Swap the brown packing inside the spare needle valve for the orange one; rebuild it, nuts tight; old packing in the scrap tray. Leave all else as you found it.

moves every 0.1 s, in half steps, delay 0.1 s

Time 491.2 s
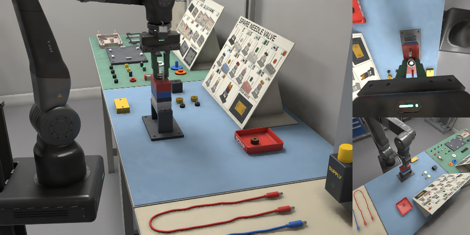C524 R488607561500600500403500476022e405521529

R500506500
R500500500
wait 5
R500500500500500500535
hold
hold
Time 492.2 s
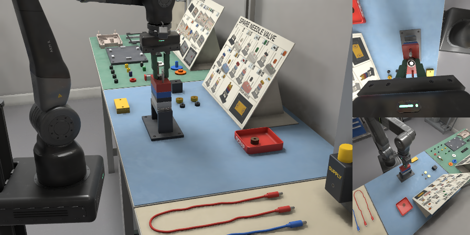C524 R488607561500600500403500476022e406521529

hold
hold
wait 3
R499490498
R497478499
R498464501
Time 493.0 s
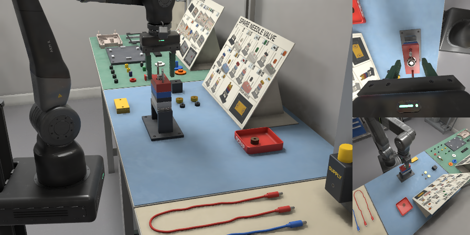C524 R488606561500600500403500476057e405521529

R496452501
R488442507
R475440518
R455460539
R438484556
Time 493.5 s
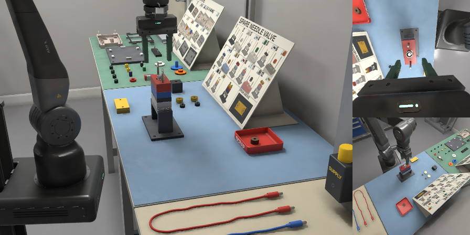C524 R485593563500600500403500476057e401521526

R432500563
R432508563
R434524562
R437540559
R448556555
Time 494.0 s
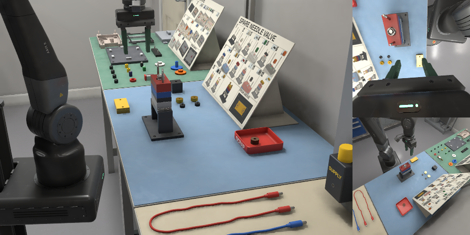C524 R468593579501600499403500476057e400522517

R460566550
R467576547
R471582546
R472584543
R474584538
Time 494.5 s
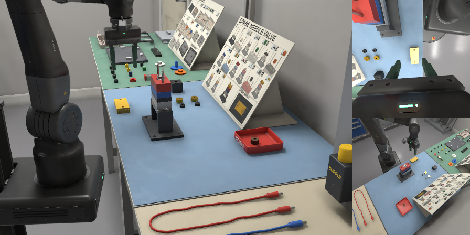C524 R457611593500600499403500476057e407521522

R481586529
R487588522
R494586513
R500580504
R500568500
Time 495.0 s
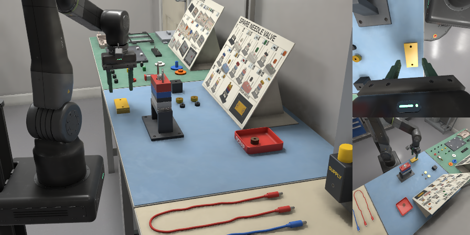C524 R452634601500600499403500476057e414521537

R500552500
R500534500
R500520500
R499510498
hold
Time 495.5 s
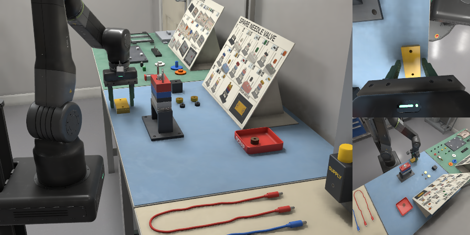C524 R452647601500600500403500476057e417522548

hold
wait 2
R500500500
R499502498500500500493
hold
R499500498
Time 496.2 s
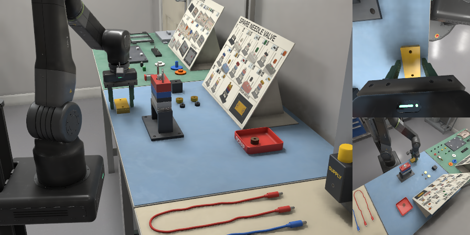C524 R452648601500600500403500476057e417522548

R500500500500500500504
hold
R499500498500500500493
hold
hold
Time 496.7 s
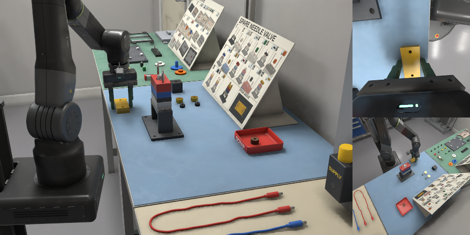C524 R452648601500600500403500476051e417522548

R502498499500500500504
hold
R500500500500500500493
hold
hold
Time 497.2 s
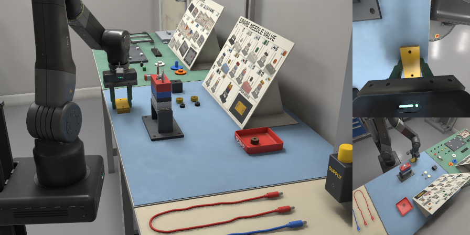C524 R452648601500600500403500476045e417522548

hold
hold
hold
hold
hold
R501498497500500500504
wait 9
R501490497
R501478497503500501500
R499464498
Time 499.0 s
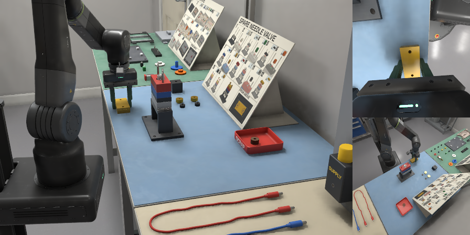C524 R452647601500600499403500476044e417522548

R500450500
R502436499
R501426497
R502418495
R505414491
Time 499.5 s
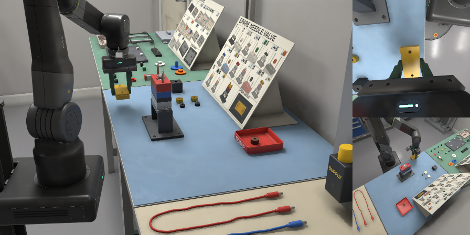C524 R452633601500600501403500476044e413521536

R512414482
R520416475
R528420467
R537424462
R538426461
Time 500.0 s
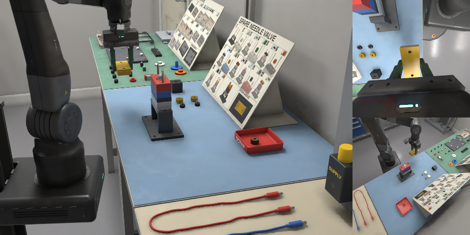C524 R456610595499600501403500476044e408521522

R540428461
R544436455
R549444449
R553462443
R558480439
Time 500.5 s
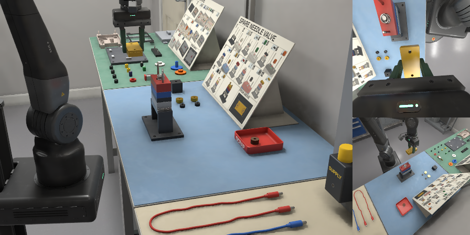C524 R467592583499600501403500476044e402522519

R559492436
R559498436
R557500437
R553500445
R538510461
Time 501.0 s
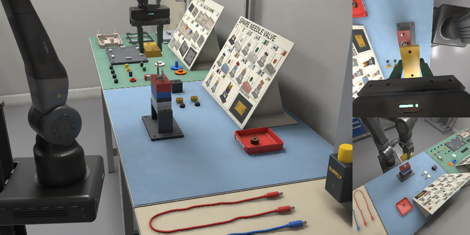C524 R482589566499600501403499476044e400522524

R522524479
R509526490
R505520496
hold
R500502500
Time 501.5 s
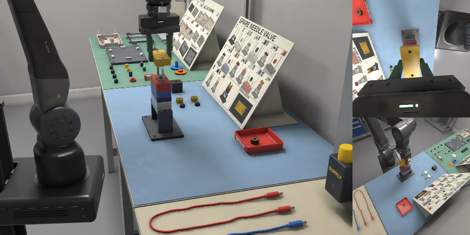C524 R488594561500600501403500476044e403521527

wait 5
R500500500
hold
hold
hold
R500500500
R499502503
hold
R500502500
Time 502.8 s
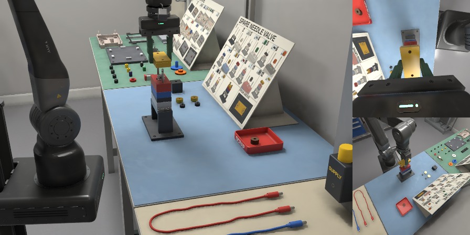C524 R488595561500600501403500476044e403521527

R500502500
R500504500
R500506500
R499508498
R500506500
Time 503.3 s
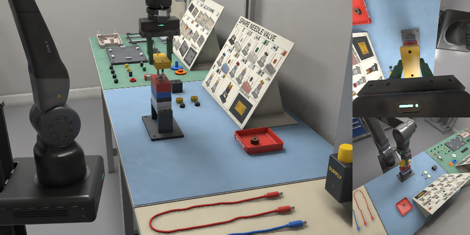C524 R488596561500600501403500476044e403521528

R500506500
R500506500
R502506499
R502504499
R500504500
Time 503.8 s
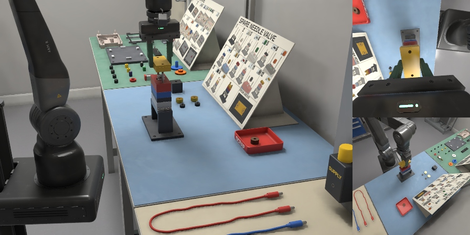C524 R488598561500600501403500476044e404521528

R500506500
R500506500
R502504499
R502504499
R502506499
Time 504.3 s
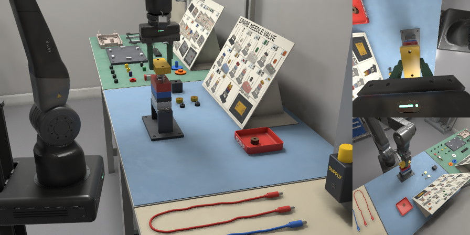C524 R488600561500600500403500476044e404521528

R500498500
hold
hold
R502500499
hold
hold
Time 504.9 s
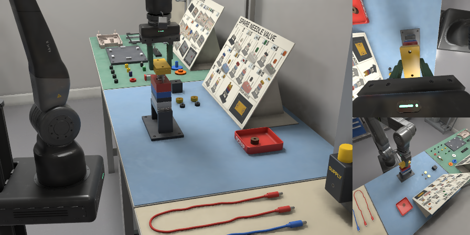C524 R488600561500600500403500476044e404521528

hold
hold
hold
R500500500
hold
hold
hold
R500502500
hold
R500500500
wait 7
R499500498
hold
hold
hold
hold
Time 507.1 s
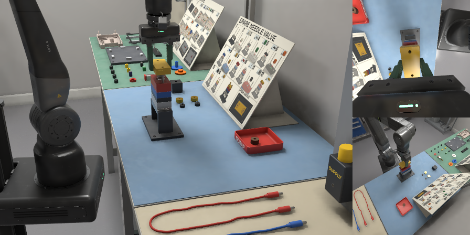C524 R487600561500600501403500476044e404521528

R498500501
hold
R499500498
hold
R500500500
hold
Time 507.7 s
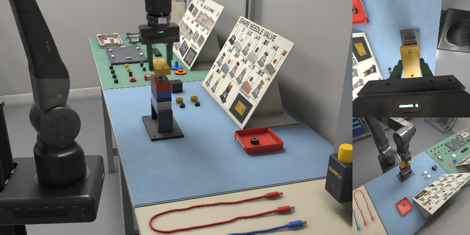C524 R487601561500600501403500476044e404521528

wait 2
R499500498
R499504498
R500504500
R498504501
R498504501
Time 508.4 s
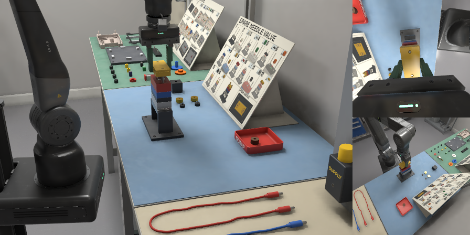C524 R487602561500600501403500476044e404521528

R497506499
R497506499
R499506498
R499506498
R497506499
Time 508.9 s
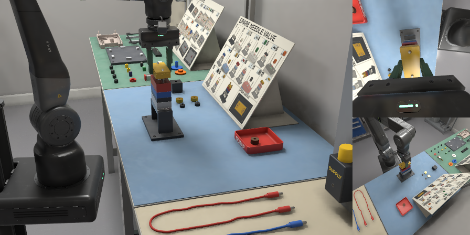C524 R487603561500600501403500476044e404521528

R497506499
R499504498
R499498498
hold
hold
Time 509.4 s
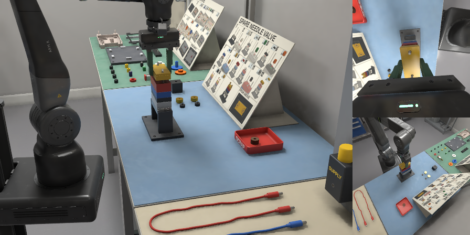C524 R487604561500600501403500476044e404521528

hold
R498498501
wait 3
R500500500
hold
hold
R500502500
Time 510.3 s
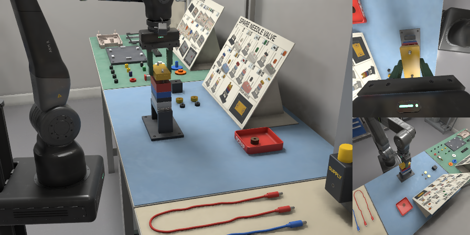C524 R487604561500600501403500476044e404521528

hold
R500500500
hold
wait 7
R500498500
hold
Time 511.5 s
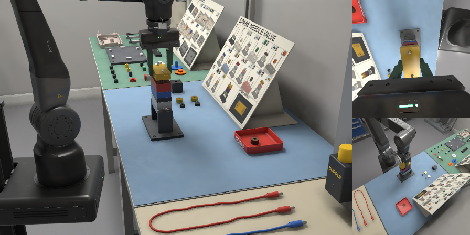C524 R487604561500600501403500476044e405521528

R502500499
hold
R500500500
hold
R500500500
R502500499
hold
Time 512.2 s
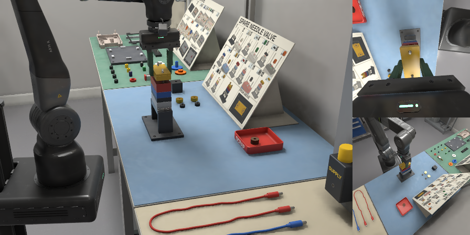C524 R487605561500600500403500476044e405521529

R500500500
hold
R500500500
R502500499
hold
hold
R500500500
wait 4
R502502499
R502504499
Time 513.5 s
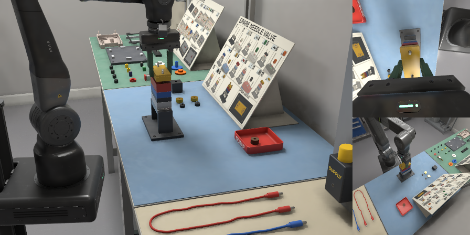C524 R487605561500600501403500476044e405521529

R502504499
R500504500
R500506500
R502506499
R500504500
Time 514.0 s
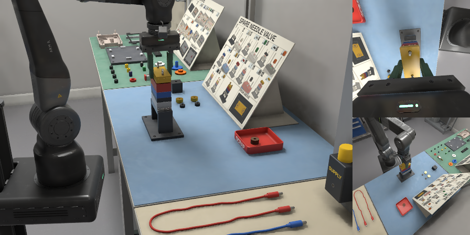C524 R488607561500600501403500476044e405521529

R500504500
hold
R500498500500500500500
hold
hold
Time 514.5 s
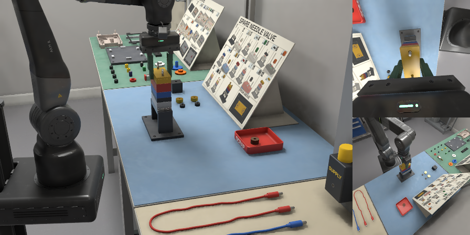C524 R488607561500600500403500476044e405521529

hold
hold
hold
hold
R502500499
R500502500
R500504500
hold
R499504498
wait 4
R500502500
hold
hold
hold
R500498500500500500500
hold
hold
hold
R500500500500500500514
R500500500500500500513
hold
